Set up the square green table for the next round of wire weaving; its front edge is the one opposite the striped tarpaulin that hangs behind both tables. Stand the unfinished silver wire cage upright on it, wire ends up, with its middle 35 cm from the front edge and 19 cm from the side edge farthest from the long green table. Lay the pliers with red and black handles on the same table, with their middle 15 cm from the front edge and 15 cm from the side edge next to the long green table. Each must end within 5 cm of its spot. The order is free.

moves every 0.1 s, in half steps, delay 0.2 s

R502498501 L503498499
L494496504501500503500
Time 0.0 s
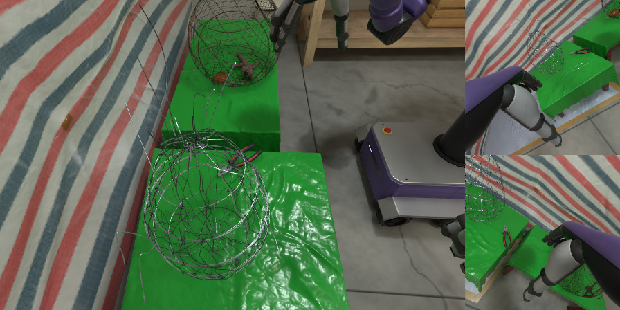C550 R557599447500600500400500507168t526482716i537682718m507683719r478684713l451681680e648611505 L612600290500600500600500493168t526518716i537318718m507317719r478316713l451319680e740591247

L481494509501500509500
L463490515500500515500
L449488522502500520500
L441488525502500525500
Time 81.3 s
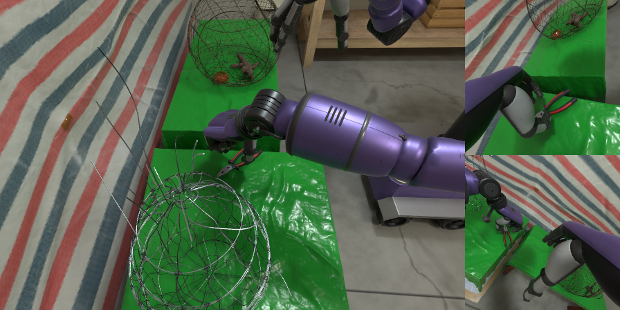C550 R557599447500600500400500507168t526482716i537682718m507683719r478684713l451681680e648611505 L497671399500600500564500423033t527460705i527376707m510424630r483429616l462431604e623588315

hold
hold
L501498498
hold
hold
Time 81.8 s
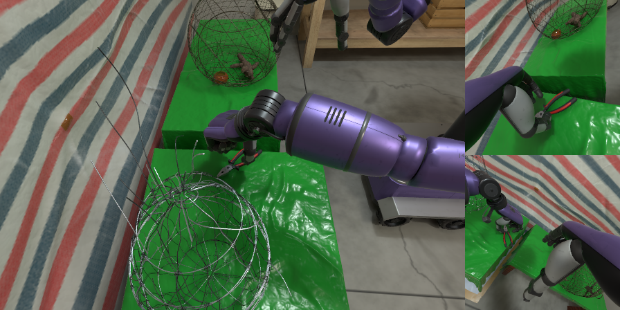C550 R557599447500600500400500508168t526482716i537682718m507683719r478684713l451681680e648611505 L497672399500600500564500423033t527460705i527376707m510424630r483429616l462431604e623589315

L502498501
hold
L502500501
hold
hold
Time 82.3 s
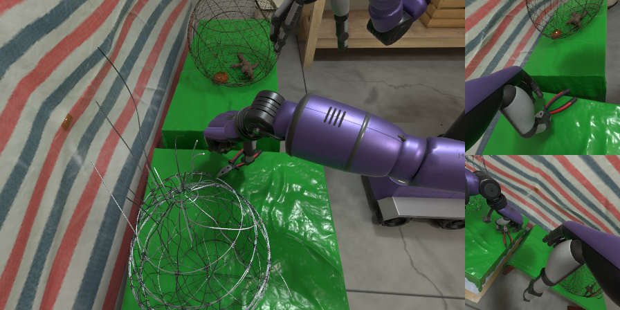C550 R557599447500600500400500507168t526482716i537682718m507683719r478684713l451681680e648611505 L497672399500600500564500423033t527460705i527376707m510424630r483429616l462431604e623589315

L504498502
hold
hold
L501498498
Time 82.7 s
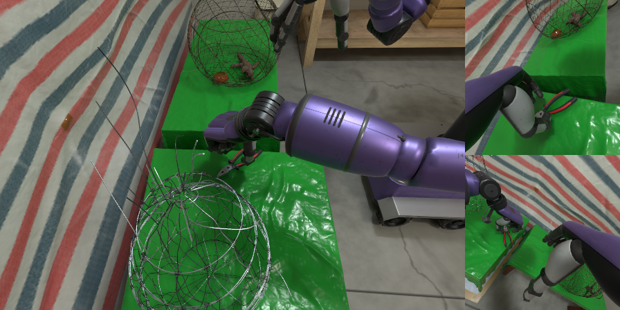C550 R557599447500600500400500507168t526482716i537682718m507683719r478684713l451681680e648611505 L497673399500600500564500423033t527460705i527376707m510424630r483429616l462431604e623589315

hold
L502498501
L502498501
hold
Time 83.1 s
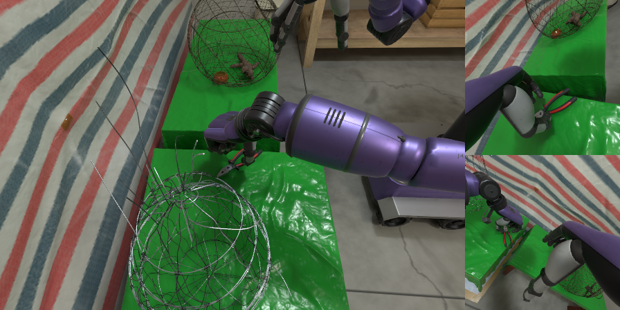C550 R557599447500600500400500507168t526482716i537682718m507683719r478684713l451681680e648611505 L497673399500600500564500423033t527460705i527376707m510424630r483429616l462431604e623589315

L503498499
hold
L502500501
L502500501
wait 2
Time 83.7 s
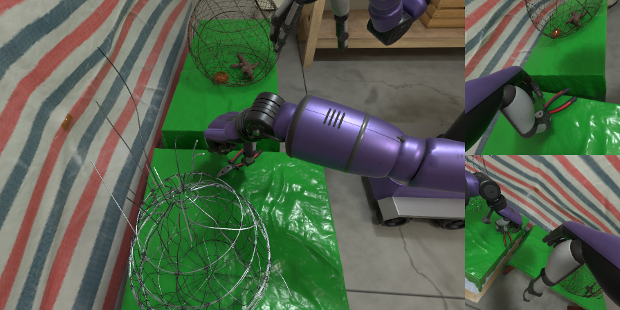C550 R557599447500600500400500507168t526482716i537682718m507683719r478684713l451681680e648611505 L497674399500600500564500423033t527460705i527376707m510424630r483429616l462431604e623589315

L503498499
hold
hold
hold
hold
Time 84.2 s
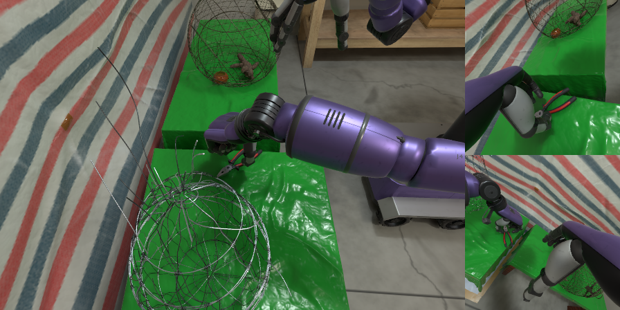C550 R557599447500600500400500507168t526482716i537682718m507683719r478684713l451681680e648611505 L497674399500600500564500423033t527460705i527376707m510424630r483429616l462431604e623589316

hold
L502500501t500499499i500501500
L500504500t500497500i500504499m500500498r500500498l501500499
L501506498t501499498i500501500m501500500r500501500l501501500
L501508498t500497500i500503499m500500499r500500499l501500499
L503508499t500495499i500506498m500500495r500500495l500500496
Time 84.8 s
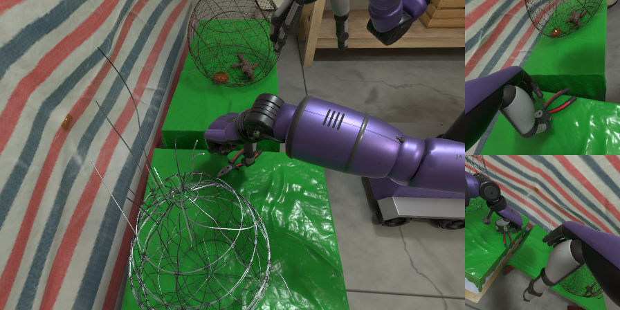C550 R557599447500600500400500507168t526482716i537682718m507683719r478684713l451681680e648611505 L497675399500600500564500423032t527459705i527376707m510424630r483429616l462431604e623590316

L502508501t500493499i501508497m500501494l501499495
L502508501t501503499i500497501m500500502r500500502l500500502
L503508499t500505499i499494500m500500504r500500504l500500503
L503508499t500506499i499494499
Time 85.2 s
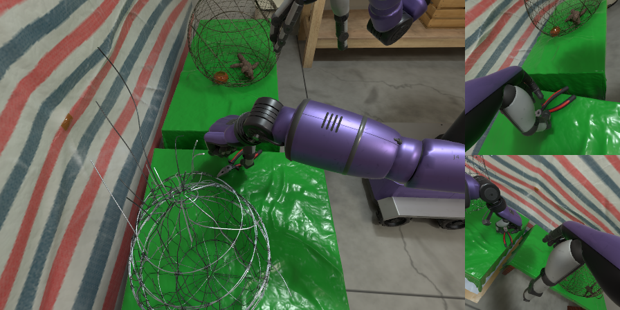C550 R557599447500600500400500508168t526482716i537682718m507683719r478684713l451681680e648611505 L497677399500600500564500423023t527453703i528383704m511424625r483430611l463431600e623590317

L503508499m500499502r500500501l500500501
L503506499
L503506499
L503506499
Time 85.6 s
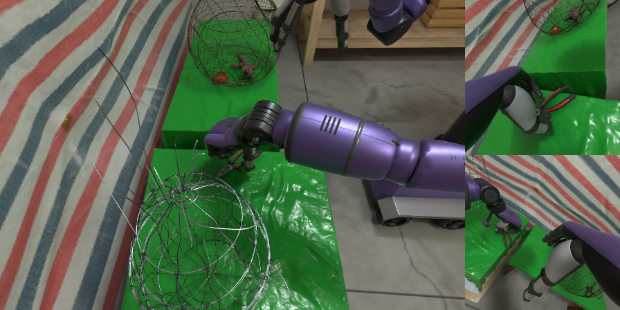C550 R557599447500600500400500507168t526482716i537682718m507683719r478684713l451681680e648611505 L497680399500600500564500423031t527459702i527377704m511424629r483430615l462431603e623591318

L503506499
L502504501
L502502501
L504502502
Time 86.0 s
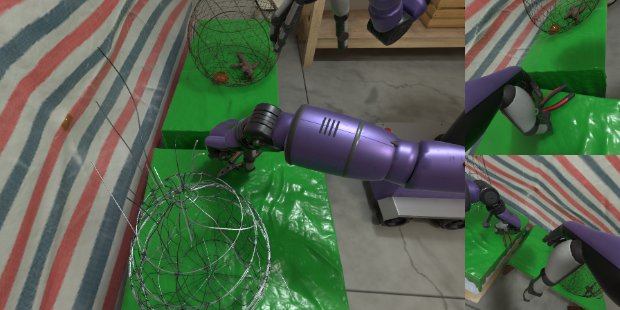C550 R557599447500600500400500508168t526482716i537682718m507683719r478684713l451681680e648611505 L497682399500600500564500423032t527459702i527377704m511424630r483430615l462431604e623592318

L503502499
L502502501
L502502501
hold
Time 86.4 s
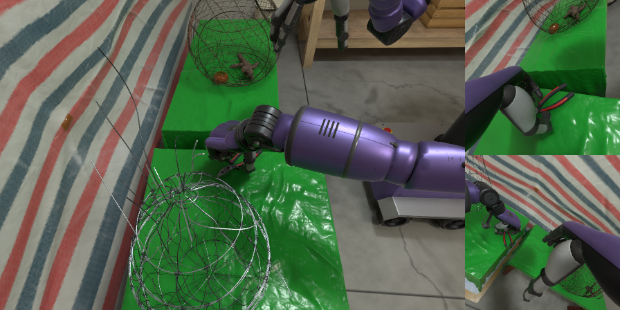C550 R557599447500600500400500507168t526482716i537682718m507683719r478684713l451681680e648611505 L497683399500600500564500423032t527459702i527377704m511424630r483430615l462431604e623592319

L503500499
L503500499
L503502499
L502500501
